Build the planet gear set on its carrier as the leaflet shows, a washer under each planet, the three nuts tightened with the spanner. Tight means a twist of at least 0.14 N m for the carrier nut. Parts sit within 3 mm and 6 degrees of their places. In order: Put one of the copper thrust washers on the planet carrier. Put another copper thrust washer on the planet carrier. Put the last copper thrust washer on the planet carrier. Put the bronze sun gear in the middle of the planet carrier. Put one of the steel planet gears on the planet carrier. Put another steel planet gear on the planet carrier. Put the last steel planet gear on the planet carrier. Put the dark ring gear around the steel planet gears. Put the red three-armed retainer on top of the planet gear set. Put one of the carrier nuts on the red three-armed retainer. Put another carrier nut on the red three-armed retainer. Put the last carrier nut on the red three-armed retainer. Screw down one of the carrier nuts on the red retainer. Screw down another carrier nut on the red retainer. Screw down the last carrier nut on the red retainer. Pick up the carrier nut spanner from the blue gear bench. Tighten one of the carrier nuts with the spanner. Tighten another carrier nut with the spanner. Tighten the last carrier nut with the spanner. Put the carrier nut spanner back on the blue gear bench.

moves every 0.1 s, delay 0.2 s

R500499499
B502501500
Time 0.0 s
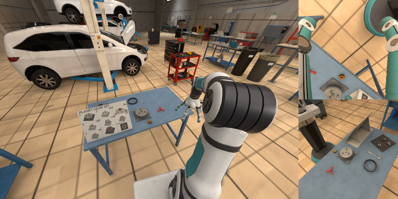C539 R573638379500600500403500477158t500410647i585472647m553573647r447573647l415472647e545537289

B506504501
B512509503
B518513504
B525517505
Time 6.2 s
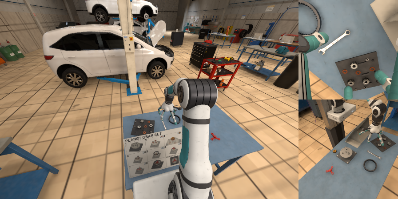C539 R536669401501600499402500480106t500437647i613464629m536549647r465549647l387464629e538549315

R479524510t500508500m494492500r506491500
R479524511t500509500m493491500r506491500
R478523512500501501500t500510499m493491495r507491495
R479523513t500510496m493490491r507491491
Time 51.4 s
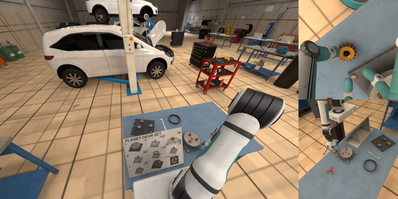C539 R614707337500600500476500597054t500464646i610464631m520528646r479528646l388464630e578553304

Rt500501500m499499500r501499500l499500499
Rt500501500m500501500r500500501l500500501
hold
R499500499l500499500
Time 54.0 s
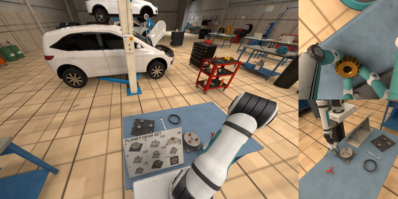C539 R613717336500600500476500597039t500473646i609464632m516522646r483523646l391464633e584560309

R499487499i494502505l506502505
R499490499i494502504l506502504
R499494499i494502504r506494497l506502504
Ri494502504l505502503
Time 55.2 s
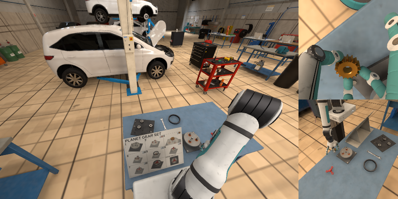C539 R612708337500600500476500597039t500473646i591470644m516522646r483523646l410471644e578554305

R492485511500488500500
R494492509500480500500
R495494508500474500500
R495494508500471501500
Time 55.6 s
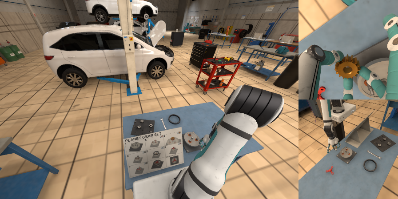C539 R609697342500600500467501595039t500473646i589471645m516522646r483523646l411471645e571549302

R495495508500470501500
R494495508501469500500
R494495509501469500500
R494495510500470500500
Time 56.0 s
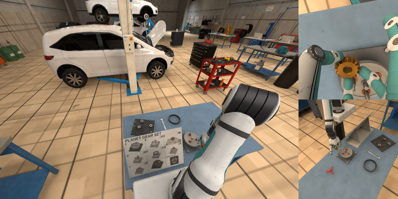C539 R607695346500600499431500573039t500473646i589471645m516522646r483523646l411471645e569548303

R493495511500470500500
R492496511500470500500t500509496m493493496r507494496
R493496510500470500500
R493497510500470500500
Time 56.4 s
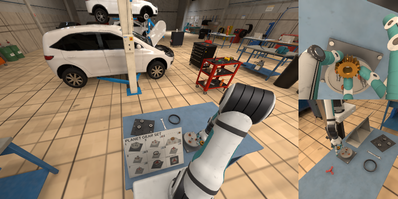C539 R604693351500600500406500533039t500473646i589471645m516522646r483523646l411471645e567548304

R493497510501470500500
R494497508501470500500m496494497
R494496508500470500500
R494497508500470500500r505492496
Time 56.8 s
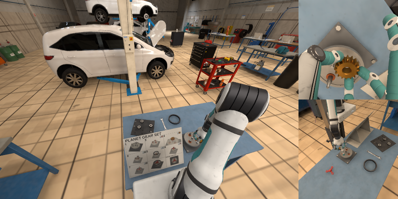C539 R601692356500600500401500488037t500473646i589471645m514521646r485524646l411471645e566548306

R495498507500470500500
R495498506500473500500
R494498507501477500500
R492500512501486500500r504492497
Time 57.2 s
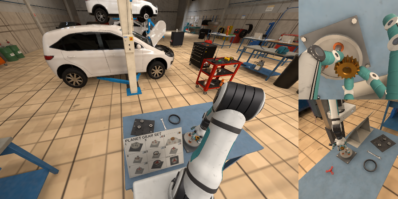C539 R599692359500600500417500445037t500473646i589471645m515521646r485523646l411471645e564549307

R490503516500495500500
R491504513
R494504507
R497502503
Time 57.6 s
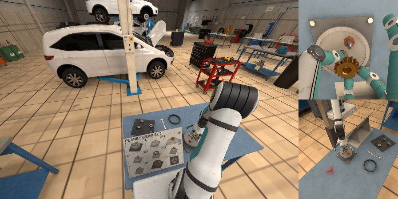C539 R595693365500600500432500427037t500473646i589471645m514521646r484523646l411471645e563551311

hold
hold
hold
Rr504491496
R500499498500496500500
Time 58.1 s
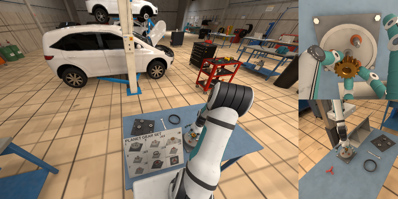C539 R594694367500600500431500427037t500473646i589471645m514521646r484523646l411471645e563551312

R501501498500490500500
R501504498499488500500
R500507498499492499500
R499510499500496499500m497494498r504491496
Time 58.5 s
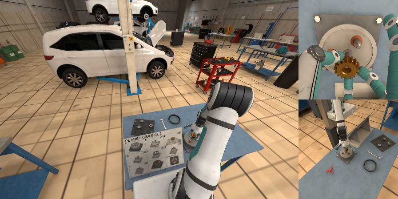C539 R594695367500600499440500420037t500473646i589471645m514521646r484523646l411471645e564552313

R499511499
R500510499
R500509499
R500508499
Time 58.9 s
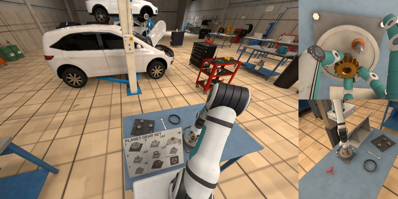C539 R594699367501600499443500418037t500473646i589471645m514521646r484523646l411471645e564554315

R500508499
R500507499
hold
hold
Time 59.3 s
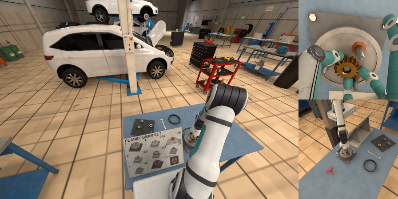C539 R594704367501600499443500418037t500473646i589471645m514521646r483522646l411471645e566556318

hold
R499500500t500507497m498496498r503494497
Rt500503499m499498499r501498499
Rt500499500m500501500r499500500
hold
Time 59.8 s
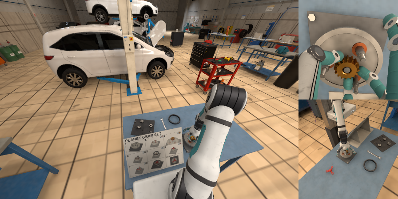C539 R594704367501600499443500418037t500473646i589471645m514521646r484523645l411471645e566557318

Rt500499500m500501500r499500500
Rt500499500m500501500r499501500
Rt500498500i502500499m502502500r498502500l498499499
Rt500496500m503503500r498503500
Rr498503500
Rt500498500i508497496m503503500l492498496
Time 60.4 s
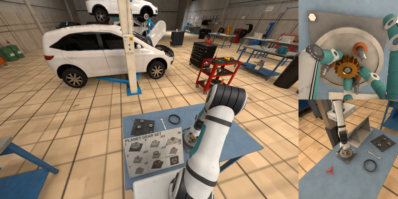C539 R594704367501600499443500418043t500470646i590471645m516523647r482524646l411471645e566557318

R500498498i514495492r500501501l485495492
R500489499i515495490l485495490
R499478500i511496492m501501500l490497492
R492476505500498500500i506498495
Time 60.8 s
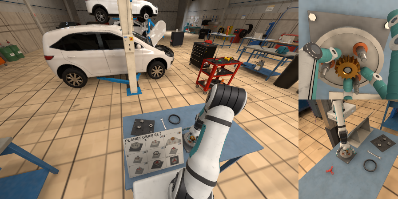C539 R594704367501600499443500418050t500467646i598468640m519526646r480527646l401468640e566556318

R483480512500496500500t500499500i504499496
R471488523500494501500i504499497l495498496
R460496531500491502500i504499497
R455500536501490502500
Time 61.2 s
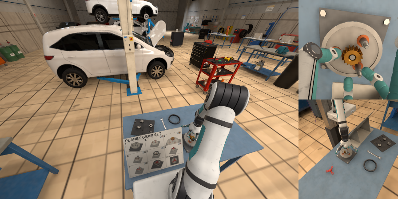C539 R589695371501600499447500416051t500467646i609465632m520527647r480527647l395466636e560552315

R454501538501490501500l496499496
R454501538500490500500l496499496
R454502536500491500500
R453502534501491501500t500502499m499498499r502498499
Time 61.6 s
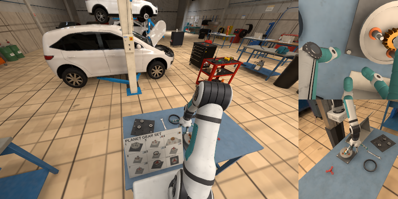C539 R572695385500600500458500409051t500466646i613464629m520527647r480527647l391465633e554555321

R452502532501491501500t500500501m500499500r500499500
R450503529501490500500t500501500m499498500r501498500
R448505526501490500500t500505498i498501502m497496498r503496498l498499498
R446505521501490501500t500501500i500500499m500501500r500501500
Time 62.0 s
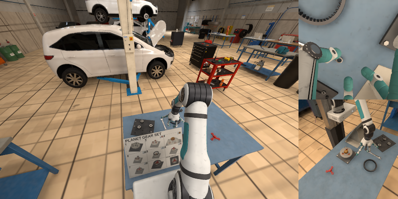C539 R551696401500600499471499404049t500467646i613464629m519526646r481526646l391465633e544561329

R444505517500491501500t500499501
R444506514500491501500i502499498l496499496
R445507511501490501500m501501501r499501501
R445507511501490500500
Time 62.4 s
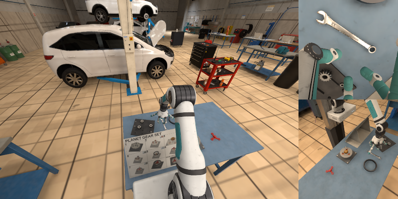C539 R527698411500600500486500401047t500468646i611464630m519526646r482526646l392465633e533567335

R444506511501491500500l498499498
R444507511500490501500
R446507511500490501500
R454508509501492501500l496499496
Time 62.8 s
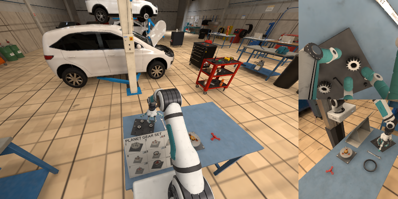C539 R503702416501600500501500400050t500467647i613463629m520527647r481527647l391465633e521575339

R464508507501495501500
R480508504
R495508502
hold
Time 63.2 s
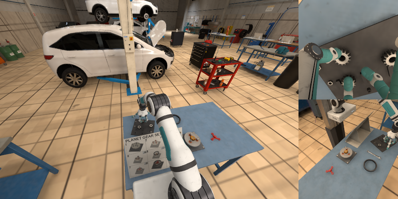C539 R482706420500600500513500401050t500467647i613463629m520527647r481527647l392465633e511585341

R502500500
R501499499
hold
hold
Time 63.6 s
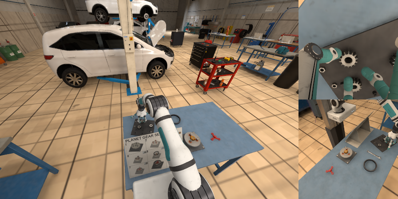C539 R480708421500600500513500401050t500467647i613463629m520527647r481527647l392465633e510587342

hold
hold
R502499499
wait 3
R501504499
R501510500
R501513500
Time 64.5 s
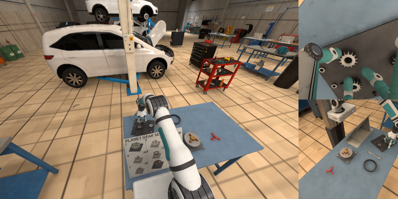C539 R480709421500600500513500401050t500467647i613463629m520527647r481527647l392465633e510588343

R502511500
R502508499
R501506498
R501503499
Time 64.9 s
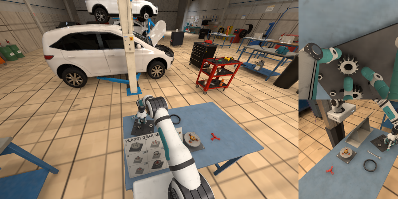C539 R481714421500600500513500401050t500467647i613463629m520527647r481527647l392465633e510590344

hold
hold
Rt500502500m499498500r501498500
Rt500505500m497496500r503495500
Rt500505500m497496500
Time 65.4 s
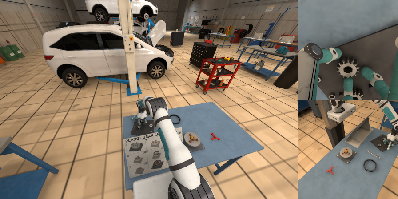C539 R480715421500600500513500401049t500468647i613463629m519527647r480527647l392465633e509592344

Rt500505500m497496500r504495499
Rt500505500m497495500r504495499
Rt500505500m497495500r504495500
Rt500500499m497495500r500499500
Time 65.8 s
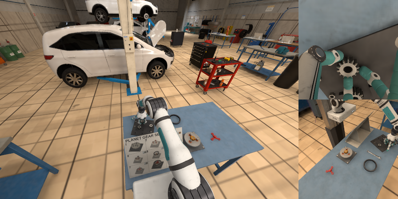C539 R481715421500600500513500401039t500474647i613463629m516522647r483523647l392465633e509592344

Rt500502499m499498499r501498499
Rt500507497i498501502m497495497r503496497l497499497
Rt500511496i495502505m495493496r506493496l500500499
R501498499t500512494i494502505m494491495r507491495l503501503
